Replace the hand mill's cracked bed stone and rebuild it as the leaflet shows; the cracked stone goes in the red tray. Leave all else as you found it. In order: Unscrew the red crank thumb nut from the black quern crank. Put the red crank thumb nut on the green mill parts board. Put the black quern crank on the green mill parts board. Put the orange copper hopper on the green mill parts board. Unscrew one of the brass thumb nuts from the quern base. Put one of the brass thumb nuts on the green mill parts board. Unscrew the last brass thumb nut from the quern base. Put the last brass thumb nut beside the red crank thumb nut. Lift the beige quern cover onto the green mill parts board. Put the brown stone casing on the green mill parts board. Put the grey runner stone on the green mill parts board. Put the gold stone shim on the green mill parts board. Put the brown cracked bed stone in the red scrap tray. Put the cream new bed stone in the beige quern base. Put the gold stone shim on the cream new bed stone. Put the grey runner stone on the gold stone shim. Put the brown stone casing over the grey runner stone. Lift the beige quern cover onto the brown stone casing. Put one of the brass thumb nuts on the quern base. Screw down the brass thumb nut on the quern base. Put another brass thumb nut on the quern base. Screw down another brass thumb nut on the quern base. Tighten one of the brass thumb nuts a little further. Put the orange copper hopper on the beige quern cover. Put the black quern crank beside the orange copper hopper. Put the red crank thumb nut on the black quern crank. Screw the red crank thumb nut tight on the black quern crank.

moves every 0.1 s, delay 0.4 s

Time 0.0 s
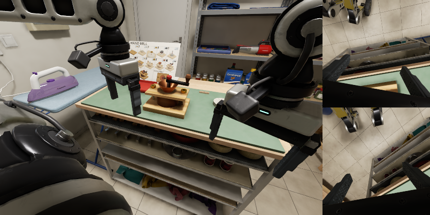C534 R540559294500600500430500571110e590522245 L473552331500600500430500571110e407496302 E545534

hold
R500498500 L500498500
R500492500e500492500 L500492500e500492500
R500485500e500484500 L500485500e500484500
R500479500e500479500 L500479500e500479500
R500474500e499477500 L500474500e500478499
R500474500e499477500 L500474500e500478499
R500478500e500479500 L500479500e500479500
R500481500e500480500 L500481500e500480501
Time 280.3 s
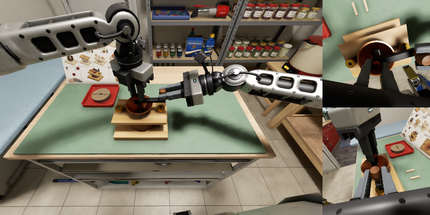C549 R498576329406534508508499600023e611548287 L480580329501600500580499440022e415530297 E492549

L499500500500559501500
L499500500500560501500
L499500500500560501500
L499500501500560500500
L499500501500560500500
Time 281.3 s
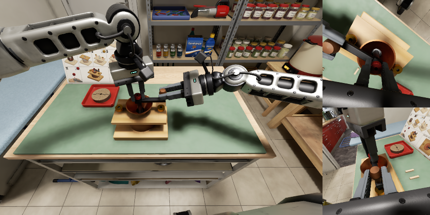C549 R499576330406534509509498600023e611548287 L480580329501600500403501475022e415531297 E492549

L500500500501535501500
L500500500501513501500
hold
hold
L500500500500475500514e500497500
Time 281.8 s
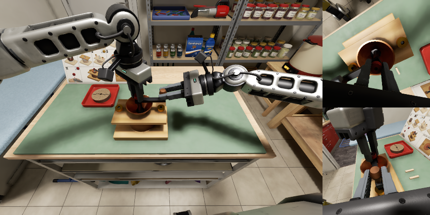C549 R499576330406534509508498600023e611548287 L480580329501600499438501579022e415532297 E492549

L500500500500450500510
L500500500500441500500
L500500500500440500500
L500500500500440500500
L500500500500440500500
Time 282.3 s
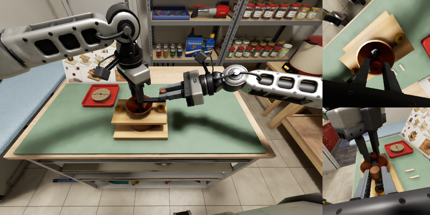C549 R499576329406534508508498600023e611548287 L480580329500600500424500565035e415532297 E492549

L500500500500440500500
L500500500500440500500
L500500500500441500500e500497500
L500500500500441500500
L500500500500440500500
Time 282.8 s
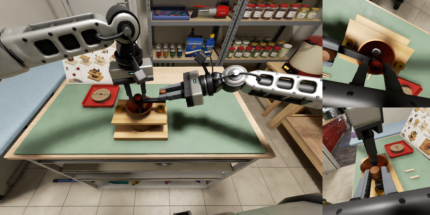C549 R499576330406534508508498600023e611548287 L480580329500600500409500459032e415532297 E492549

L500500500500440500500
L500500500500440500500
L500500500500440500500
L500500500500440500500e501495500
L500500500500440500500
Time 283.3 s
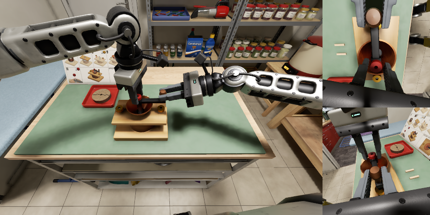C549 R499577330406534508508498600023e611549287 L480581329500600500497500400032e415531297 E492549

L500499500500440500500
L500499500500440500500
L500500500500440500500
L500500500500441500500
L500500500500441500500
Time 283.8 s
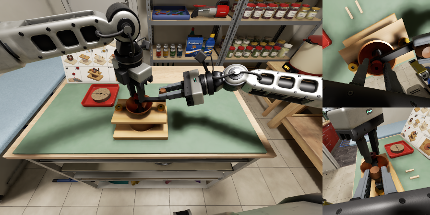C549 R499575329406534508508498600023e611548287 L480579329500600500589500454032e415528297 E492549

L500500500500440500500
L500500500500440500500
L500500499500440500500
L500500499500440500500
L500500500500448500484
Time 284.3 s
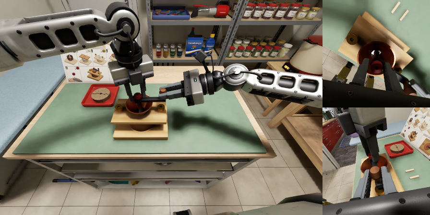C549 R499575330406534508508498600023e611548287 L480579329500600500581500559032e415528297 E492549

L500500500499490500500
L500500500499535500500
L500500500500556500500
L500500499500560500500
L500500499500560500500
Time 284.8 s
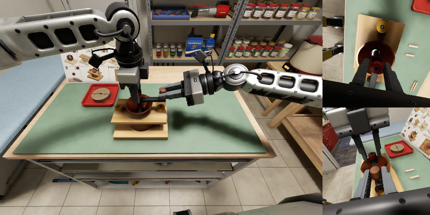C549 R499575329406534508508498600023e611548287 L480579329500600500495500600022e415527297 E492549

L500500500500560500490
L500500500500560500500
L499500499500560501500
L499500499500560501500
L499500500500560501500
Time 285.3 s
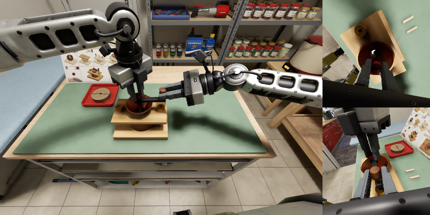C549 R499575329406534508508498600023e611548287 L480579329500600500583499556022e415528297 E492549

L499500500500560501500
L499500500500560501500
L499500500500560501500e500497500
L498500500500559501500
L498501500500559500500
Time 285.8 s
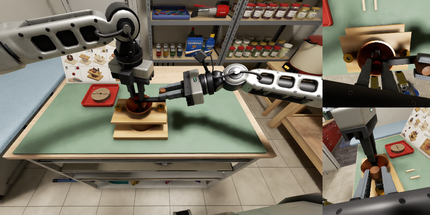C549 R499575329406534508508498600023e611548287 L480579329501600500586500449021e415530297 E492549

L498501500500560500500
L498500500501560501500
L499500501501560501500
L499500501500560501500
L499500501500560500500
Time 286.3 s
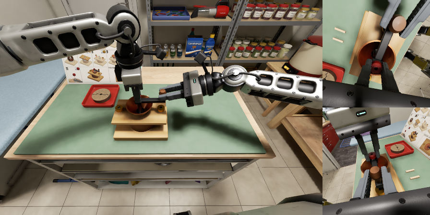C549 R498576329406534508508499600023e611548288 L480580329501600500492500400021e415531297 E492549

L499500501501560500500
L499500501501559500500
L499500501501559500500
L500500501501560500500
L500500501501560500500
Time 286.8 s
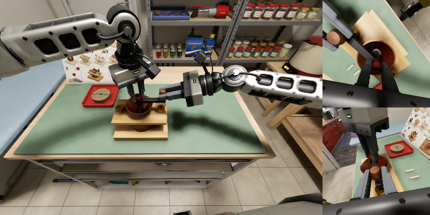C549 R499576330406534508508498600023e611548287 L480580329500600499411500454021e415531297 E492549

L500500500501556500500
L500500500500535500500
L500500500500513500500
hold
hold
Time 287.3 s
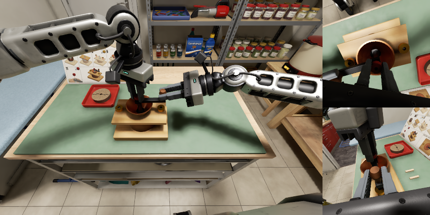C549 R499576330406534509509498600023e611548287 L480580329500600500420500560021e415532297 E492549

L500500500500475500515
L500500500500450500511
L500500500500441500500
L500500500500440500500
L500500500500440500500
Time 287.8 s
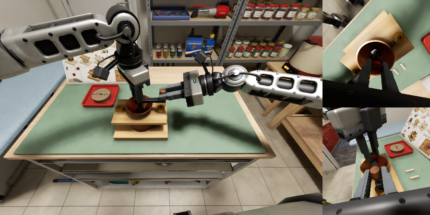C549 R499576330406534509508498600023e611548287 L480580329500600500439500579021e415532297 E492549

L500500500500440500500e500497500
L500500500500440500500
L500500500500440500500
L500500500500441500500
L501500500500441500500
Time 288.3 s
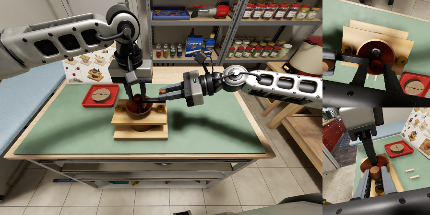C549 R499576330406534508508498600023e611548287 L480580329500600500402500481032e415531297 E492549

L501500500500440500500
L500500500500440500500
L500500500500440500500e498497499
L500500500500440500500
L500500500500440500500
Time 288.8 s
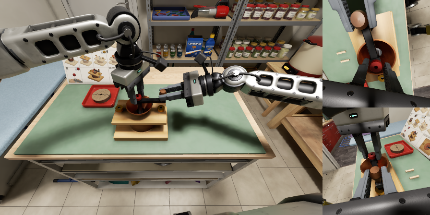C549 R499576330406534508508498600023e611548287 L480581329500600500474500403032e415531297 E492549

L500500500500440500500
L500500500500440500500
L500500500500440500500
L499500500500441500500
L499500500500441500500e501494500
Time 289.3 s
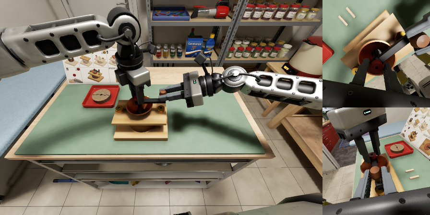C549 R499577330406534508508498600023e611549287 L480581329500600500576500435032e415531297 E492549

L500500500500440501500
L501499500500440500500
L500499500500440500500
L499500499500440500500
L500500500500440500500
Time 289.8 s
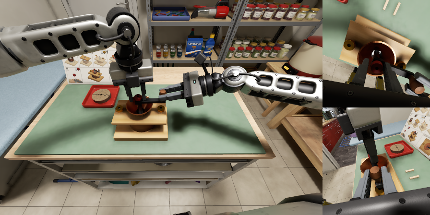C549 R499575329406534508508498600023e611548287 L480580329500600500592500540032e415528297 E492549

L501500500500448500484
L500500500500490500500
L500500500500535500500
L500500500500556500500
L500500500500560500500
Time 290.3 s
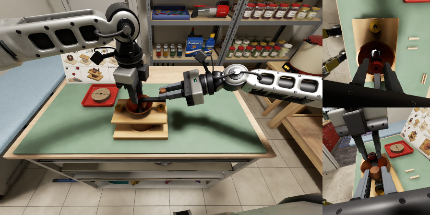C549 R499575330406534508508498600023e611548287 L480580329500600500505500600032e415527297 E492549

L500500499500560500490
L500500499500560501500
L500500499500560501500
L499500500499560501500
L499500500499560500500
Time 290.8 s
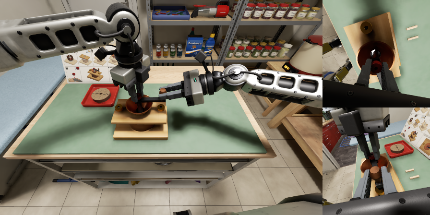C549 R499575329406534508508498600023e611548287 L480580329500600500560499580022e415528297 E492549

L499501499500560500500
L499501499500560501500
L499500500500559501500
L499500500500559501500
L498500500500560501500
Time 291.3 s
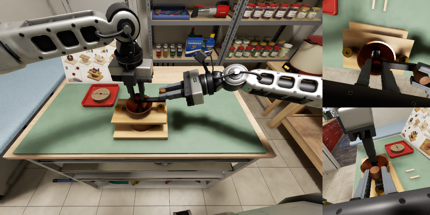C549 R499575329406534508508498600023e611548287 L480580329501600500595499469021e415530297 E492549

L498501500500560501500
L499501500500560501500
L499500500500560501500
L499500500500560500500
L499500501500560500500e500497500
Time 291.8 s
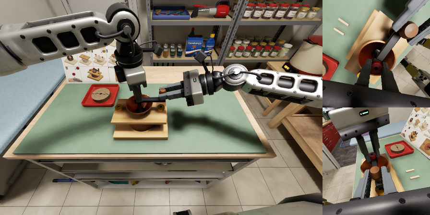C549 R498575329406534508508498600023e611548288 L480580329501600500514500401021e415530297 E492549

L499500501500559500500
L499500500501559500500
L499501500501560500500
L499500501500560501500
L500500501500560501500
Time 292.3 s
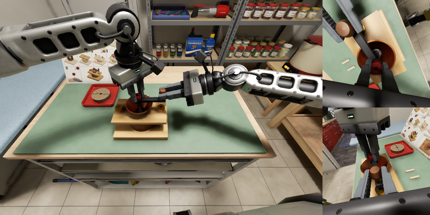C549 R499576330406534508508498600023e611548287 L480580329501600499417500444021e415531297 E492549

L500500500501560500500
L500500500501556500500
L500500500500535500500
L500500500500513500500
hold
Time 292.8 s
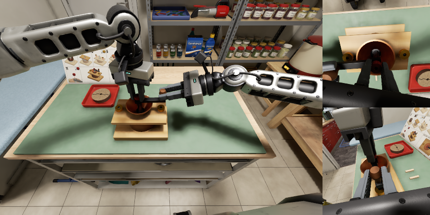C549 R499576330406534509509498600023e611548287 L480580329500600499409500540021e415531297 E492549

hold
L500500500500475500515
L500500500500451500511
L500500500500442500500
L500500500500441500500
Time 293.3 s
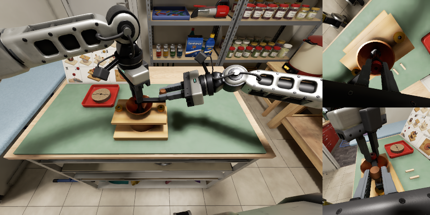C549 R499576329406534508508498600023e611548287 L480580329500600500442500582021e415532297 E492549

L500500500500441500500
L500500500500442500500
L500500500500442500500
L500500500500441500500e500497500
L500500500500441500500
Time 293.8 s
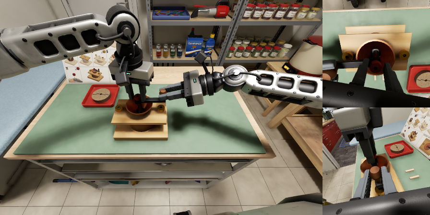C549 R499576330406534508508498600023e611548287 L480580329500600500400500505032e415532297 E492549

L500500500500441500500
L500500500500441500500
L500500500500441500500
L500500500500442500500
L500500500500442500500
